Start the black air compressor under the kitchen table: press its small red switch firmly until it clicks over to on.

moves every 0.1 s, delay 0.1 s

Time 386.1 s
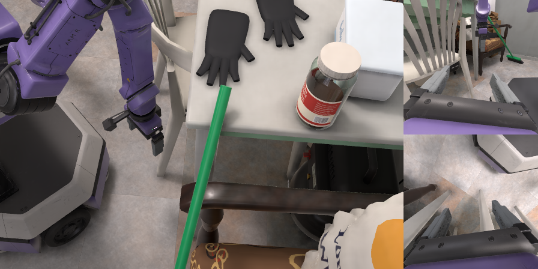C559 R474760403500600500435500576094e467621401 L426752485567507426427524436094e346679548

hold
R499500500500498500500
R498500498499492501500
R494499495496481503500
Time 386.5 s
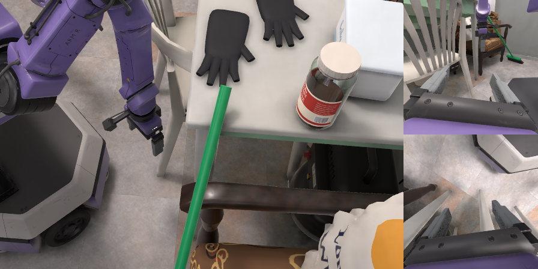C559 R474760403500600500435500576094e467621401 L426752485567507426427524436094e346679548

R492498490493466506500
R492496484490452508500e496498506
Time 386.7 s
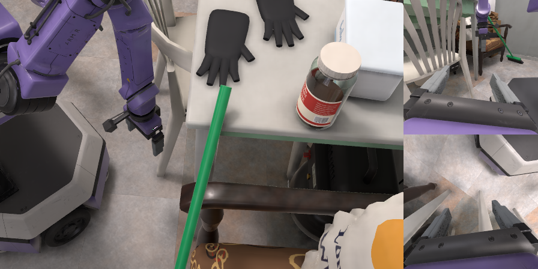C559 R473760403499600499430500571094e467621401 L426752485567507426427524436094e346679548

R496494478487440509500e495498506
R504491472483431509500e494498507
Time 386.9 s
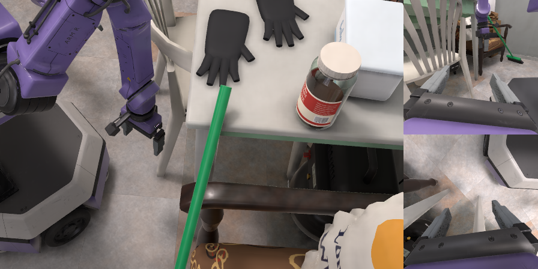C559 R471760400496600493415500553094e466621402 L426752485567507426427524436094e346679548

R515489469480426508500e493498509
R526486470478426506500e493498510
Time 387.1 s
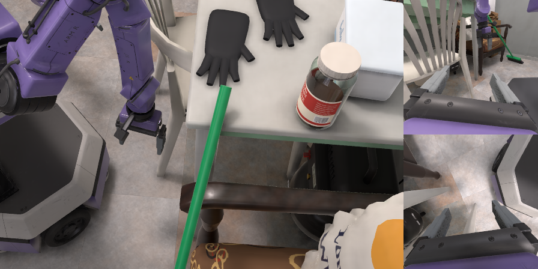C559 R471758396495599484402498518094e466621403 L426752485567507426427524436094e346679548

R534485476478430504500e493499510
R538484483479437502500e493499510
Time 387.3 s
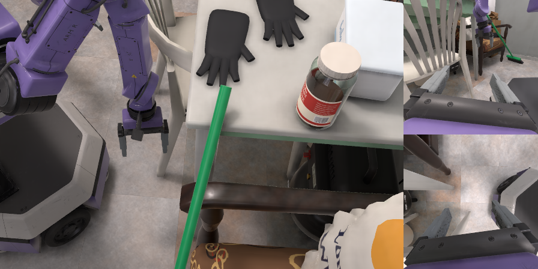C559 R475756391501596471403494476094e465620404 L426752485567507426427524436094e346679548

R536485491482448500500e494499509
R529488496486462499500e495499507
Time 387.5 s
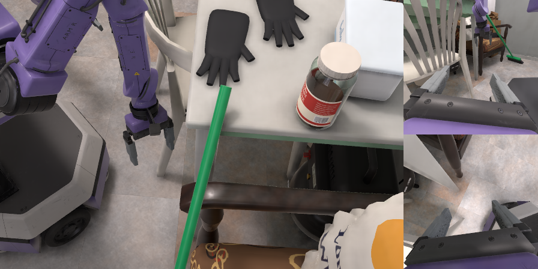C559 R481754388513592463419488443094e464620405 L426752485567507426427524436094e346679548

R518492499492477499500e497500505
R509496500
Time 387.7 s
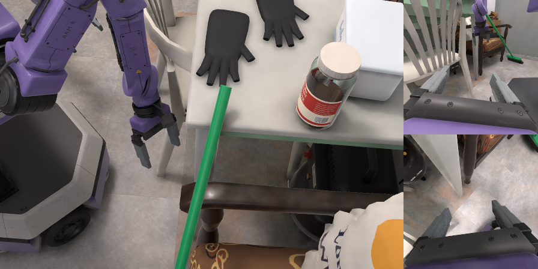C559 R486752387523588459435483426094e463620406 L426752485567507426427524436094e346679548

hold
hold
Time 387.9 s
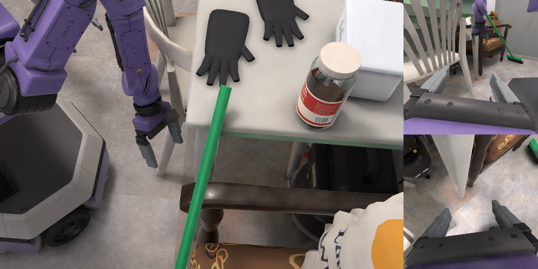C559 R488751387527587459442480421094e462620407 L426752485567507426427524436094e346679548

hold
hold
R500502500 L500502500
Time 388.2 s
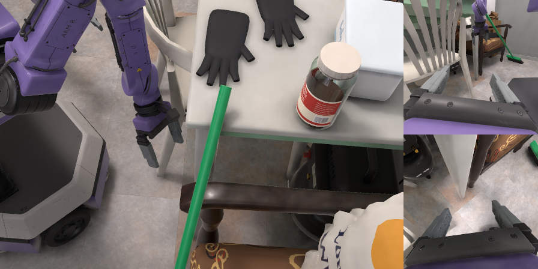C559 R489751387528587459443480420094e462620407 L426752485567507426427524436094e346679548

R500506500e500507501 L500506500e500506500
R500512500e499512501 L500512500e500512500
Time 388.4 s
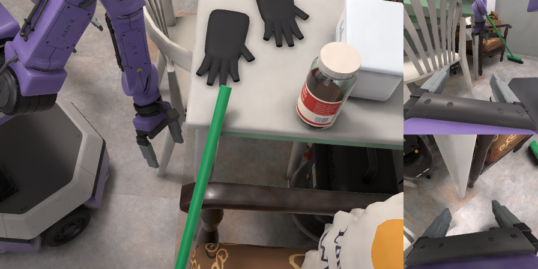C559 R489751387528587459443481421094e462620407 L426752485567507426427524436094e346679548

R500518500e499519500 L500518500e499518500
R500523500e500524500 L500523500e500523500
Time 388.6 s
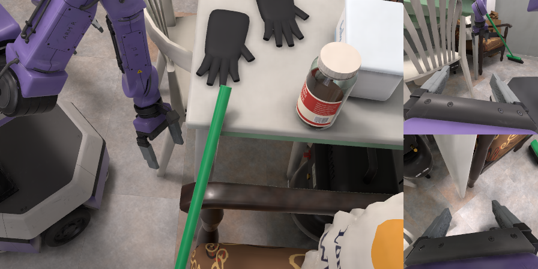C559 R489753387527587459443481421094e462621407 L426754485567507426427524436094e346681547

R500528500e502529503 L500528500e501527500
R500532500e504532505 L500532500e502530500
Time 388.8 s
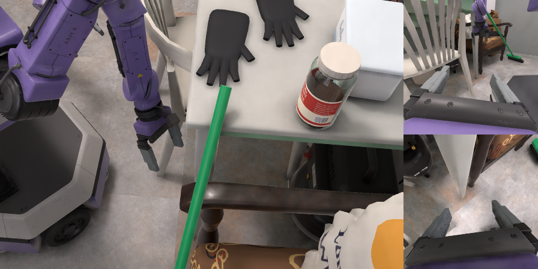C559 R489757387527587459442481421094e462625407 L426758485567507426427524436094e346684548

R500531500e503531504 L500531500e502530500
R500529500e501529502 L500528500e501528500
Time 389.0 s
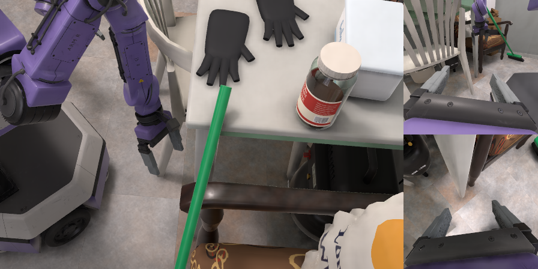C559 R489762387527587459442480421094e463630408 L426763485567507426427524436094e347689547

R500527500e500527500 L500526500e500527500
R500527500e500527500 L500527500e500527500
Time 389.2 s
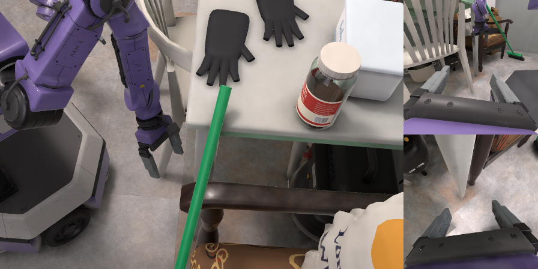C559 R489767387527587459442480421094e463635408 L426768485567507426427524436094e347694547

R500526500e500527500 L500526500e500527500
R500525500e499526500 L500526500e500526500
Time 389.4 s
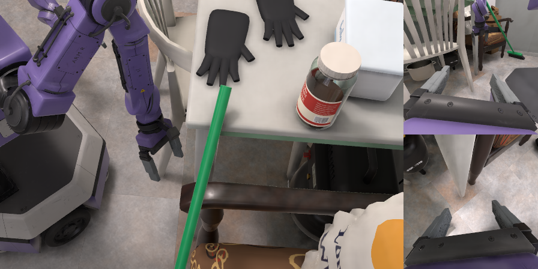C559 R489771387527587459442481421094e463639408 L426772485567507426427524436094e347698547

R500525500e499525499 L500525500e499525500
R500526500e500527500 L500526500e500527500
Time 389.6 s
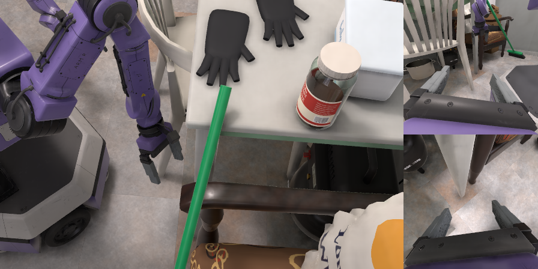C559 R489775387527587459442481421094e463643409 L426776485567507426427524436094e347702547

R500527500e500527500 L500526500e500527500
R500526500e500527500 L500526500e500527500
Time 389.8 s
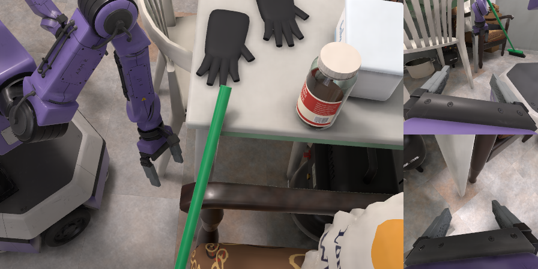C559 R489780387527587459442481421094e463648408 L426781485567507426427524436094e347707547

R500526500e500526499 L500526500e500526500
R500527500e500527500 L500527499e500527500
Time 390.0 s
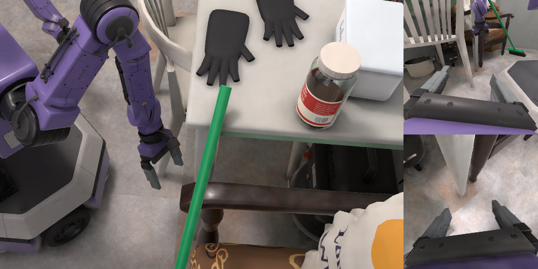C559 R489784387527587459442481421094e463652409 L426785485567507426427524436094e347711547

R500527500e500527499 L500527500e500527500
R500527500e500528500 L500527500e500527500
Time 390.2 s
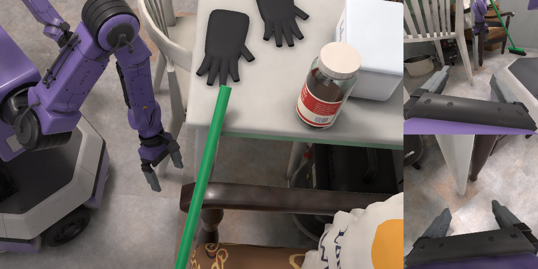C559 R489788387527587459442481421094e463656408 L426789485567507426427524436094e347715547

R500525500e499526499 L500526500e500526500
R500526500e500526500 L500526500e500526500
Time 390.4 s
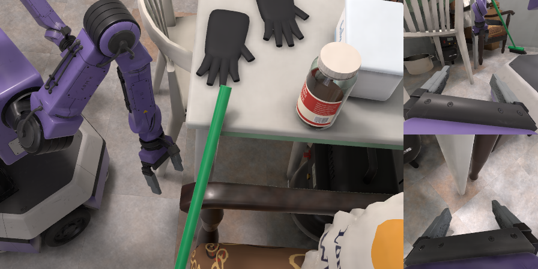C559 R489793387527587459442481421094e463661408 L426794485567507426427524436094e347720547

R500526500e500527500 L500526500e500526500
R500526500e500527500 L500526500e500526500
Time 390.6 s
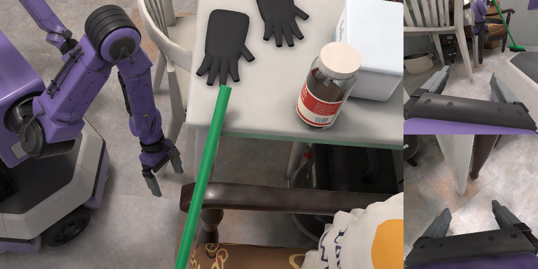C559 R489797387527587459442481421094e463665408 L426798485567507426427524436094e347724547

R500526500e500527500 L500526500e500526500
R500526500e500526500 L500526500e500526500
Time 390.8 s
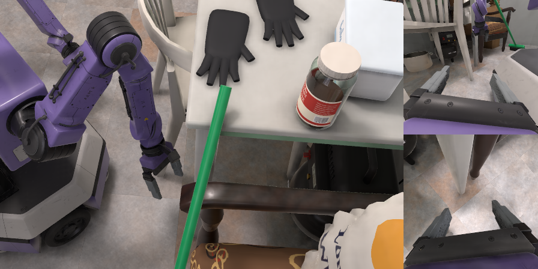C559 R489801387527587459442481421094e463669408 L426802485567507426427524436094e347728547

R500526500e500526500 L500526500e500526500
R500526500e500526500 L500526500e500526500
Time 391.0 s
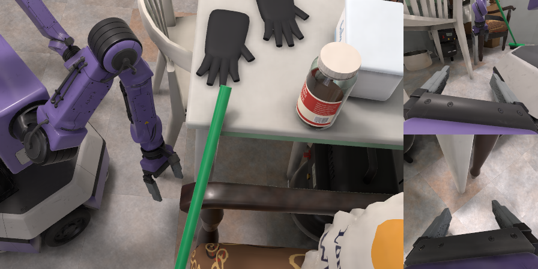C559 R489806387527587459442481421094e463673408 L426806485567507426427524436094e347732547

R500524500e499525499 L500525500e499525500
R500521500e497522496 L500521500e498523500
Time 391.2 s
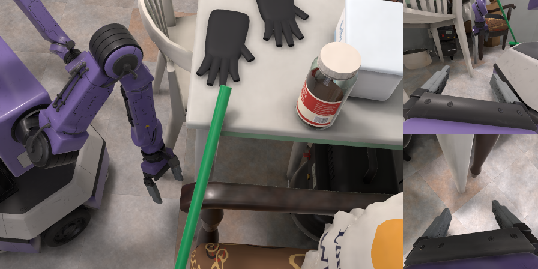C559 R489810387527587459442481421094e463678408 L426811485567507426427524436094e347737547

R500517500e496518494 L500516500e497519501
R500511500e497512495 L500511500
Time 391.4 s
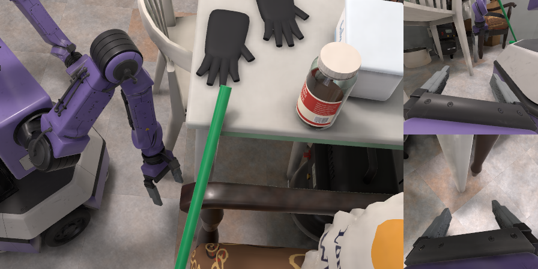C559 R489813387527587459442481421094e463681408 L426814485567507426427524436094e347741547

Re499507498
hold
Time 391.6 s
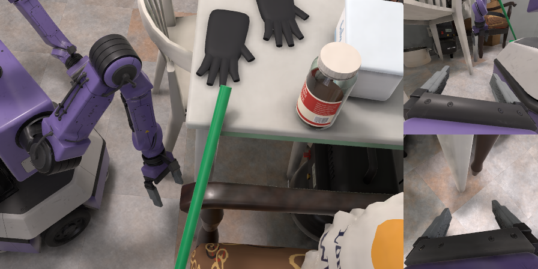C559 R489815387527587459442481421094e462684407 L426816485567507426427524436094e346743548

hold
hold
L500500500
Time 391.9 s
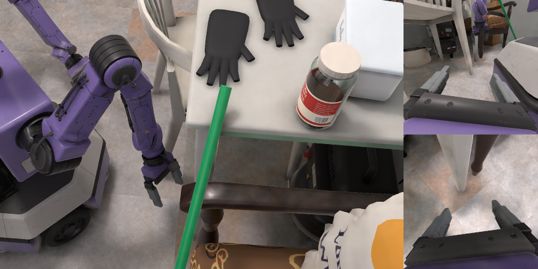C559 R489815387527587459442481421094e462684407 L426816485567507426427524436094e346744548

hold
R500500500499500500460
R503500501500498498460
R507499503500496496460
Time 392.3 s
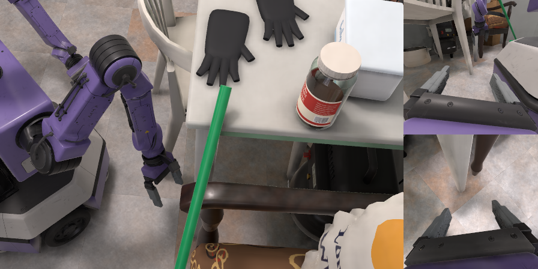C559 R489815387527587459442480421094e462684407 L426816485567507426427524436094e346743548

R517499508502491492500e496502509
R526498512503487489500e500503505
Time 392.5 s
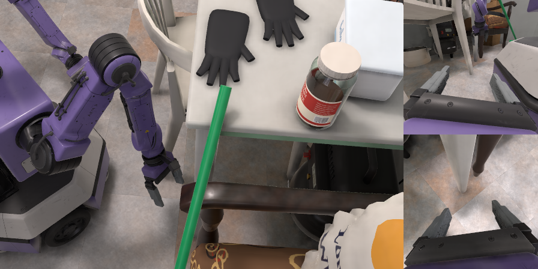C559 R490815388531586459444482419094e462684408 L426816485567507426427524436094e346743548

R533498516504483486500e507505497
R537498518505482484460
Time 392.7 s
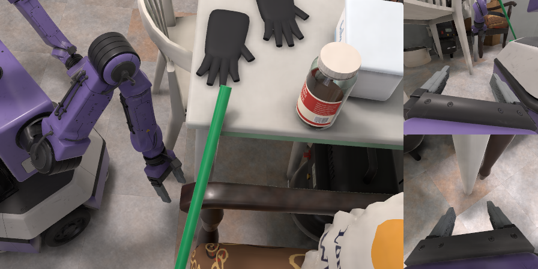C559 R494815390539585464449487415058e461685409 L426816485567507426427524436094e346744548

R540498519506481483460
R543498520507481483467
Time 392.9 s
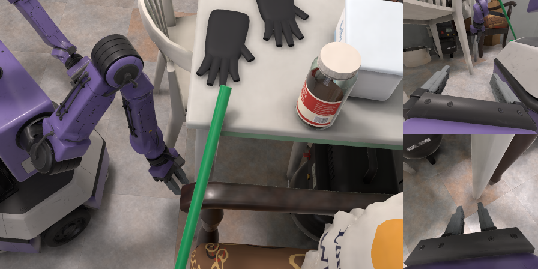C559 R500814393549582470457493410018e463686409 L426816485567507426427524436094e346744548

R547498519506481483500
R550498519506482482500
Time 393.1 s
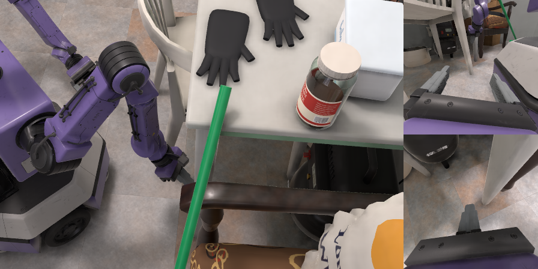C559 R507814396559578479467500406000e467687405 L426816485567507426427524436094e346744548

R554497518505482482500
R558495517505483481500
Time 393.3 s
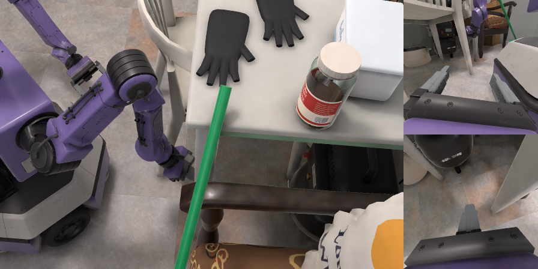C559 R515814399568572488476506403000e471690402 L426816485567507426427524436094e346744548

R564492516503484481500
R569490514502485481500
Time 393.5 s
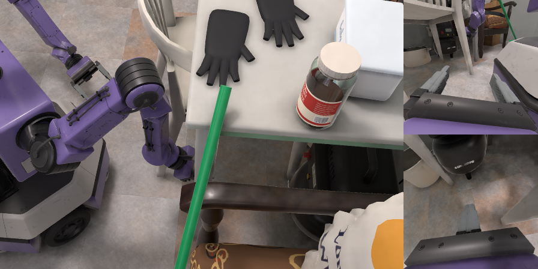C559 R524813403576565497487510401000e475693399 L426816485567507426427524436094e346744548

R573488512500487481500
R574485510498490482500
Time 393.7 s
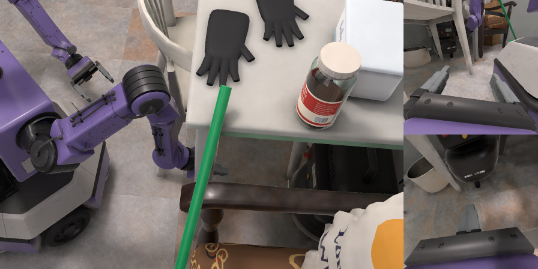C559 R535812405582557504496512401000e478696397 L426816485567507426427524436094e346744548

R574482508496493483500
R573479506494496483500
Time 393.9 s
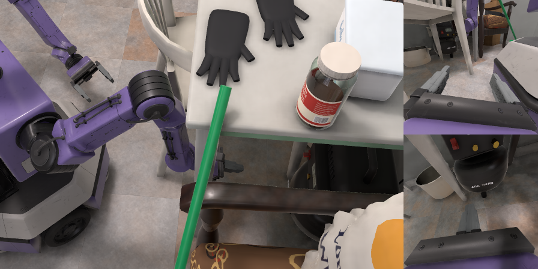C559 R547809407587549508502512401000e481700396 L426816485567507426427524436094e346744548

R572477505493498484500
R570476505492500485500
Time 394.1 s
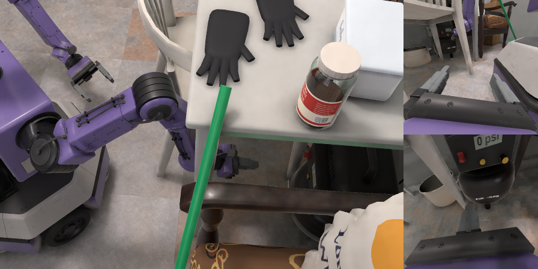C559 R559806409591541509506508401000e483703398 L426816485567507426427524436094e346744548

R558479505493501488500
R542484504495501491500
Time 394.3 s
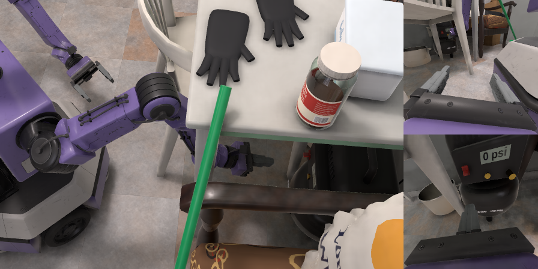C559 R570802410594534507506504400000e484706400 L426816485567507426427524436094e346744548

R524490502
hold
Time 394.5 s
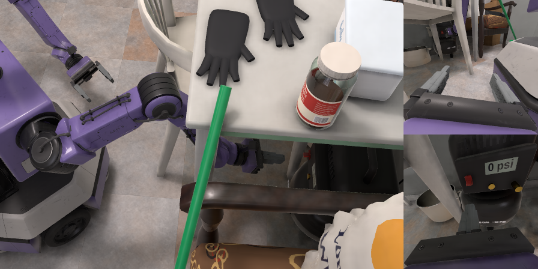C559 R577800411595530506506501400000e485709402 L426816485567507426427524436094e346744548

hold
hold
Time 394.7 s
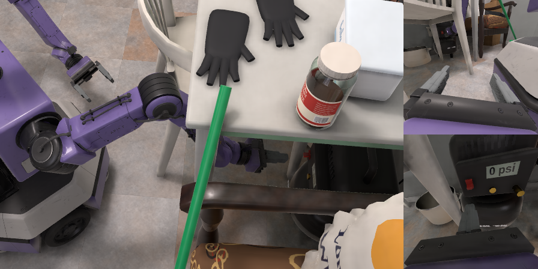C559 R578799411596529506506501400000e485710403 L426816485567507426427524436094e346744548

hold
R517500499
R531500498
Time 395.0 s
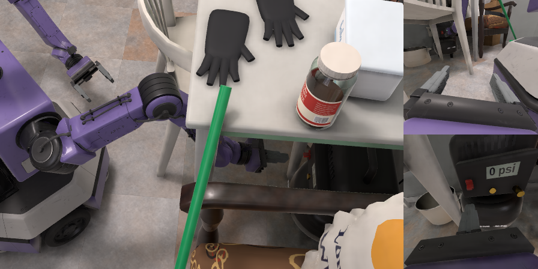C559 R578799411596528506506501400000e485710403 L426816485567507426427524436094e346744548

R538500497
R533499497
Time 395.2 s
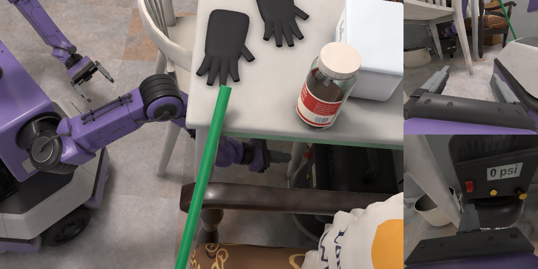C559 R582799411596528506506500400000e486712403 L426816485567507426427524436094e346744548

R523498498
R515498498
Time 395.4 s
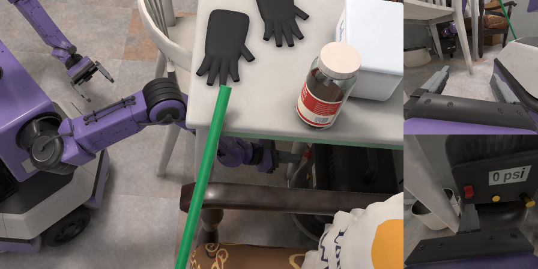C559 R588799411596528506506500400000e487715403 L426816485567507426427524436094e346744548

R507494499
R502491500
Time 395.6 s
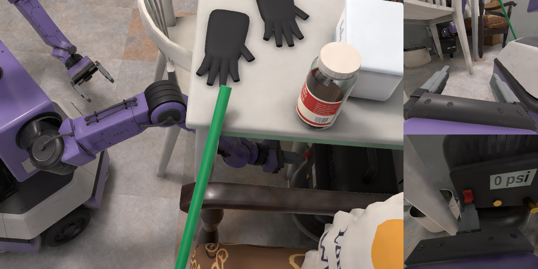C559 R591799410596528506506500400000e488717403 L426816485567507426427524436094e346744548

R499488500
R498488501
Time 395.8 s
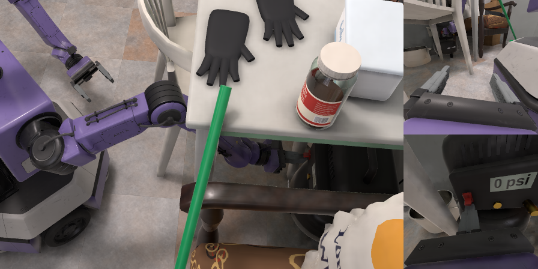C559 R592798410596529505506500400000e488716402 L426816485567507426427524436094e346744548

R499489500
R499493500
